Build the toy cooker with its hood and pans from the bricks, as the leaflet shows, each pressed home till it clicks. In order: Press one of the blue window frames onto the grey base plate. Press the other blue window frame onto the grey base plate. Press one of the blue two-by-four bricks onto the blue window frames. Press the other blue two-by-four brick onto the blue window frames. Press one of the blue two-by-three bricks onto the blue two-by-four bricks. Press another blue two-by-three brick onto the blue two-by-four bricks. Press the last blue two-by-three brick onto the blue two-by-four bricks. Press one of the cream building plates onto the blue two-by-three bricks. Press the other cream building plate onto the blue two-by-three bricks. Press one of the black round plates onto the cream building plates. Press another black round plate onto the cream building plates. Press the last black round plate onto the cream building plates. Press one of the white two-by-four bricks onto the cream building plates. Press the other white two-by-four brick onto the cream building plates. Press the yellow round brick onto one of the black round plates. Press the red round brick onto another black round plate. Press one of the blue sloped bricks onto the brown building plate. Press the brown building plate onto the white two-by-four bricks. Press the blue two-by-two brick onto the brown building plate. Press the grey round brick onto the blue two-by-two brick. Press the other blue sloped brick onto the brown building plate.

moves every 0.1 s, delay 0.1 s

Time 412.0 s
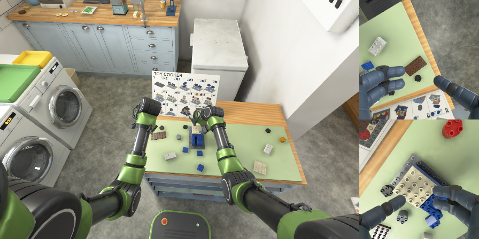C556 R528713378499600499568500427041t500471629i512529630m488528630e551648280 L455687365501600500418501557044t500531629i512470630m488470631e451654273

R530493479500503500500
R539492473500504500500
R545493470500505500500
R547495469500505500500
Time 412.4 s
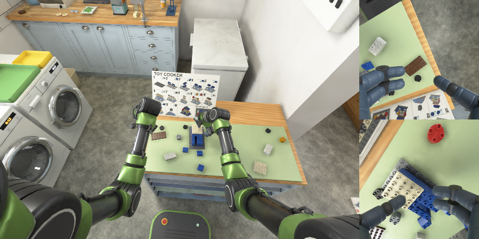C556 R536711373499600500566500425041t500471629i512529630m488528630e554651273 L455687364501600500418501557044t500531629i512470630m488470631e451654273

R548498468500505500500
R548500467500505500500
R548502467500505499500
R548503467499505499500
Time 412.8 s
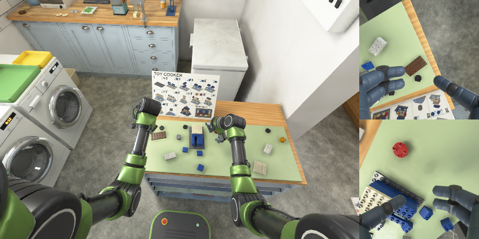C556 R554710361499600500561501420041t500471629i512529630m488528630e558655260 L455687365501600500418501557044t500531629i512470630m488470631e451654273

R548504467499505499500
R549505468499505500500
R549506469500505500500
R548507470500505499500
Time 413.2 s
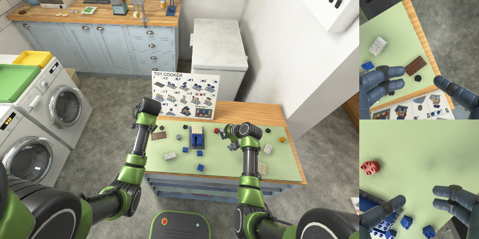C556 R568711352499600500556500417041t500471629i512529630m488528630e559656253 L455687365501600500418501557044t500531629i512470630m488470631e451654273

R548507469500505499500
R547506467499505499500
R546506468500505499500
R545508468500505499500
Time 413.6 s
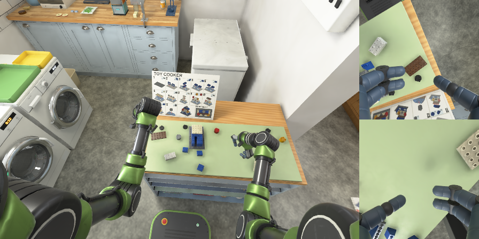C556 R587714341499600500551500414041t500471629i512529630m488528630e559657247 L455687365501600500418501557044t500531629i512470630m488470631e451654273

R545511468500505499500
R546513468499505499500
R545518468499505500500
R542521470499505500500
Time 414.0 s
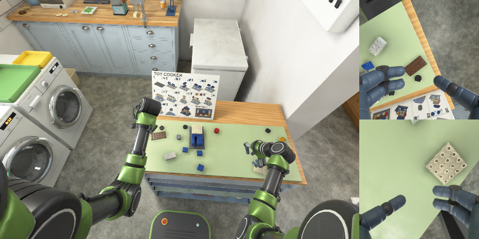C556 R602717330499600500546500411041t500471629i512529630m488528630e560657245 L455687365501600500418501557044t500531629i512470630m488470631e451654273

R535522475500504499500
R526518481500503499500
R515511488
hold
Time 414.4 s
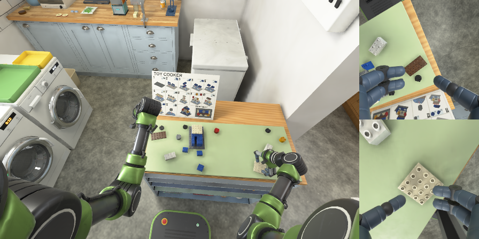C556 R612724323499600500542500409041t500471629i512529630m488528630e561657245 L455687365501600500418501557044t500531629i512470630m488470631e451654273

hold
hold
hold
hold
hold
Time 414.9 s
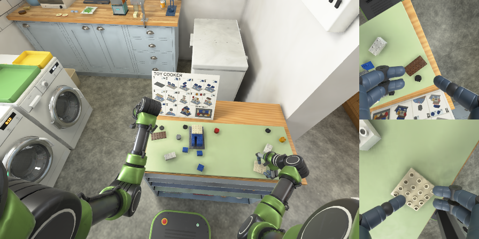C556 R614725322500600500541500409041t500471629i512529630m488528630e561657245 L455687365501600500418501557044t500531629i512470630m488470631e451654273

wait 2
R499503500
R499506500
R499507500
R499506499
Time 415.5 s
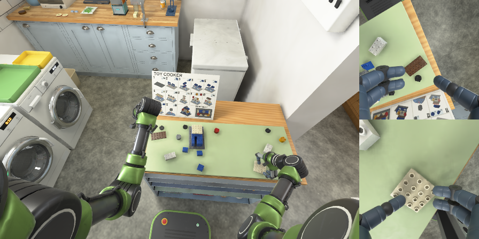C556 R614727322500600500541500409041t500471629i512529630m488528630e562657245 L455687365501600500418501557044t500531629i512470630m488470631e451654273

R499504499
hold
hold
R500500499
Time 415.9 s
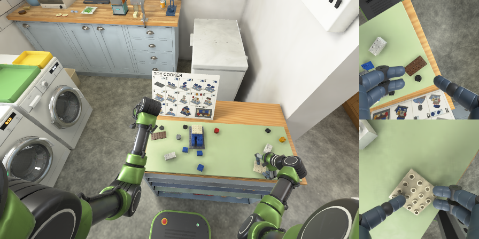C556 R614728322500600500541500409041t500471629i512529630m488528630e562657245 L455687365501600500418501557044t500531629i512470630m488470631e451654273

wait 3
Rt500504500i500496500m500496500
Rt500505500i500495500m500495500
Rt500505500m500495500
Rt500505500i500495500m500495500
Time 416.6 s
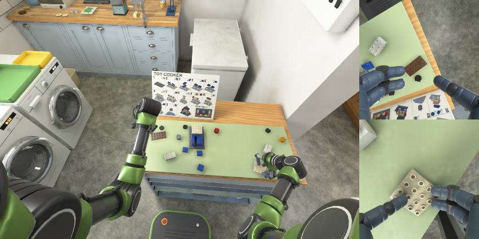C556 R614728322500600500541500409033t500475629i512525630m488525631e562657245 L455687365501600500418501557044t500531629i512470630m488470631e451654273

Rt500501500i500499500m500499500
Rt500502499i500498499m500498499
Rt500502498
Rt500504499i500497499m500496499
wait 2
R499499500
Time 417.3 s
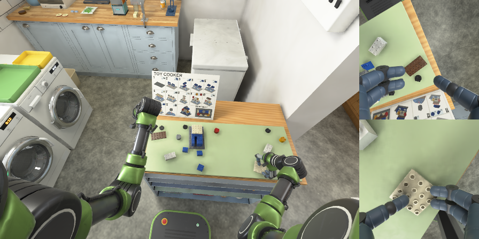C556 R614728322500600500541500409032t500476629i512525631m488525631e562657246 L455687365501600500418501557044t500531629i512470630m488470631e451654273

R499497500
R499494500
R500492499
hold
R499496499
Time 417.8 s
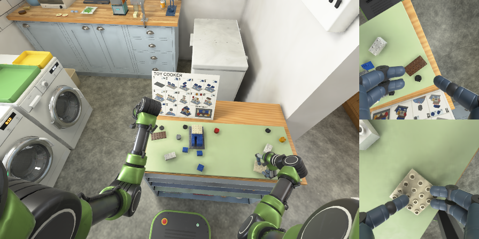C556 R614727322500600500541500409032t500476630i512525631m488524631e562657245 L455687365501600500418501557044t500531629i512470630m488470631e451654273

R499498499
hold
hold
R493495503500499500500
R486489507500498500500
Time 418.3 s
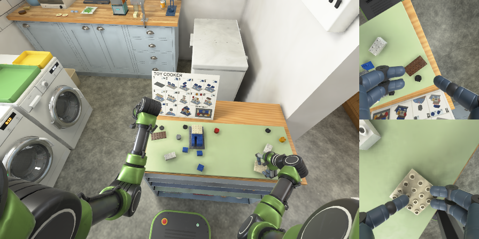C556 R614726322500600500541500409032t500476630i512525631m488524631e561657245 L455687365501600500418501557044t500531629i512470630m488470631e451654273

R475481512500497500500
R466475515500496500500
R460475518500496500500
R457479520500495500500
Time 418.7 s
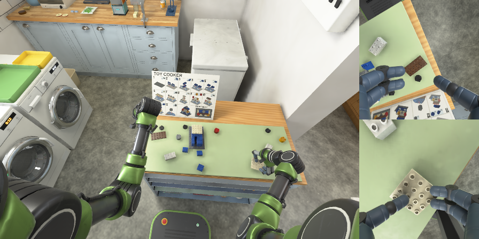C556 R606720326500600499545499411032t500476630i512525631m488524631e559657244 L455687365500600500418501557044t500531629i512470630m488470631e451654273

R455484522500495500500
R453487523501495501500
R452489523501495501500
R452489521501495501500
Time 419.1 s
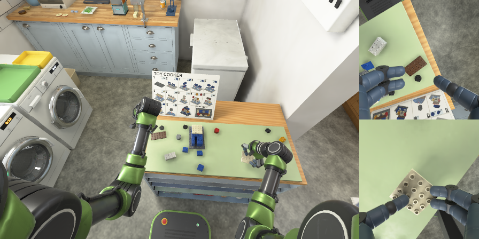C556 R591715334501600499550499413032t500476630i512525631m488524631e558657243 L455687365501600500418501557044t500531629i512470630m488470631e451654273

R452489521501495501500
R453489522501495501500
R453491522500495501500
R453493522500494501500
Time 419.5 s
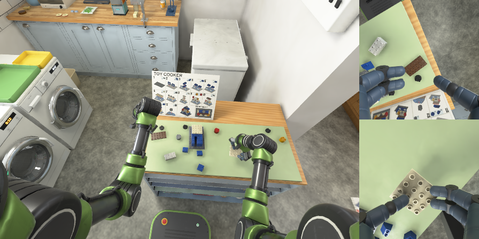C556 R575711342500600500555500416032t500476630i512525631m488524631e558657245 L455687365501600500418501557044t500531629i512470630m488470631e451654273

R452495521500494500500
R451496521501495501500
R449497521501495501500
R449499520501495501500
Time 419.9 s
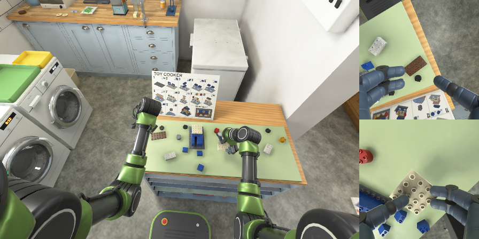C556 R561710348500600499559500420032t500476630i512525631m488524631e557657249 L455687365501600500418501557044t500531629i512470630m488470631e451654273

R450501521501495501500
R451504521500495501500
R452507522500495501500
R452510521500495500500
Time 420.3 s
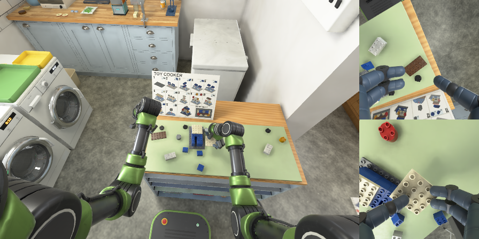C556 R544710356500600500564500423032t500476630i512525631m488524631e556656256 L455687365501600500418501557044t500531629i512470630m488470631e451654273

R459510517501495500500
R468507513
R481503507501498501500
R491501502
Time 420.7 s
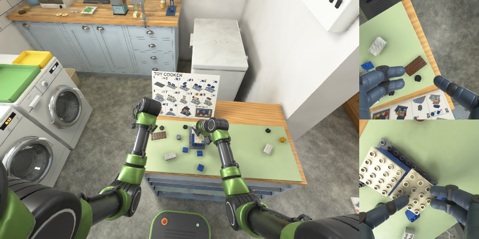C556 R530714362500600500568500427032t500476630i512525631m488524631e553654263 L455687365501600500418501557044t500531629i512470630m488470631e451654273

hold
hold
hold
hold
hold
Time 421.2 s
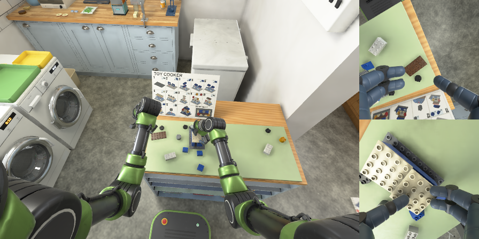C556 R528714363499600500569501427032t500476630i512525631m488524631e552654264 L455687365501600500418501557044t500531629i512470630m488470631e451654273

R501499499
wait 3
R500500498
R500501497501499500500
R499502497
R499502497
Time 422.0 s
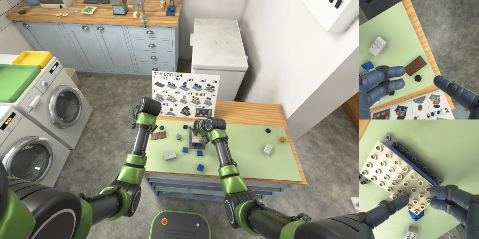C556 R528714363499600500569501427032t500476630i512525631m488524631e552654264 L455687365501600500418501557044t500531629i512470630m488470631e451654273

R500502497
R500502498
hold
hold
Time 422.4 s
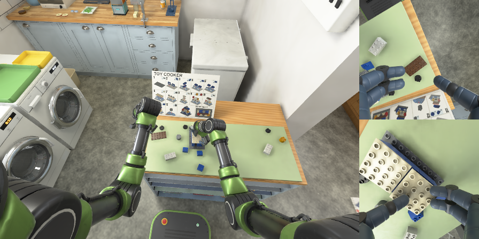C556 R528715362499600501569501428032t500476630i512525631m488524631e552654263 L455687365501600500418501557044t500531629i512470630m488470631e451654273

hold
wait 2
R500499500499500500500
R501499501
hold
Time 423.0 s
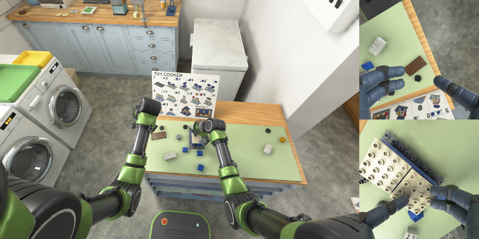C556 R528715363499600500569501428032t500476630i512525631m488524631e552654264 L455687365501600500418501557044t500531629i512470630m488470631e451654273

R500500500
R500501500
R500502499
R500502499
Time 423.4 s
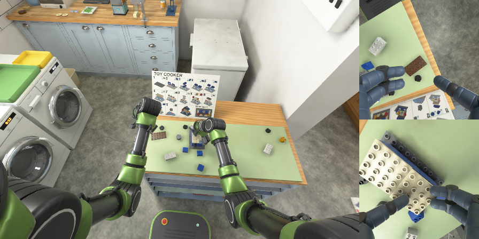C556 R528716363499600500569501428032t500476630i512525631m488524631e552654264 L455687365501600500418501557044t500531629i512470630m488470631e451654273

hold
hold
R500504499499500499500
R500507500498500498500
R499510499
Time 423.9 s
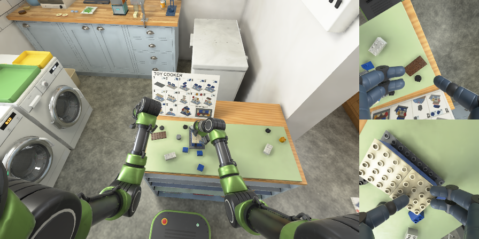C556 R528716363500600499569500428032t500476629i512525631m488525631e552654266 L455687365501600500418501557044t500531629i512470630m488470631e451654273

R500512499498500498500
R500515498
R500517498
R501517498
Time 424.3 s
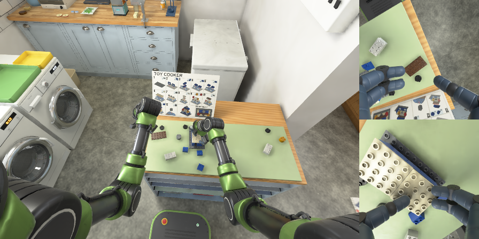C555 R528717365501600499569499428032t500478627i512527630m488527631e552653268 L455687366501600500418501557044t500531629i512470630m488470631e451654275

R501517497499500500500
R502516497498500499500
R502516497497500498500
R502516497496500497500
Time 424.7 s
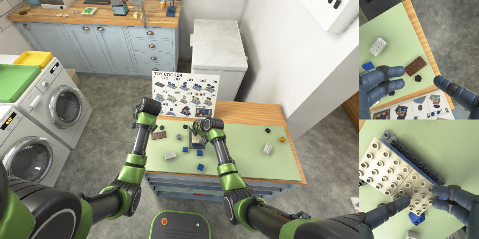C555 R528717365501600499569499428032t500478626i512527630m488527631e552653268 L455687366501600500418501557044t500531629i512470630m488470631e452654275

R502516497496500497500
R502515497497500499500
R502515497499500500500
hold
